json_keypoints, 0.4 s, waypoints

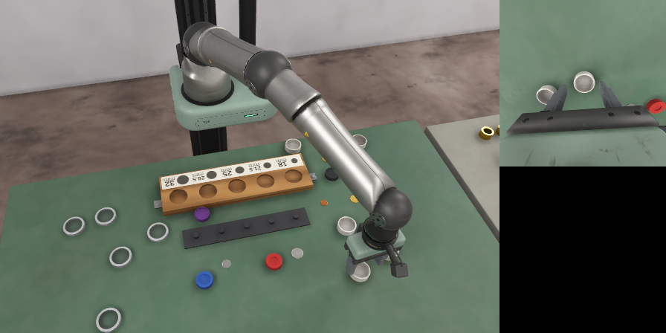R 696 254 46, 0 0 -100, 11 -99 0, 62. Base. Camera 1066 -98 919, -62 14 -77, 22 98 0
{"arm": {"points": [696.0, 253.5, 166.5, 691.4, 294.8, 46.7, 700.0, 213.3, 46.3]}, "base": [0.0, 0.0, 0.000]}

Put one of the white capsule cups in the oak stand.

{"arm": {"points": [695.9, 250.7, 155.1, 691.5, 292.1, 35.3, 700.2, 210.6, 34.9]}}
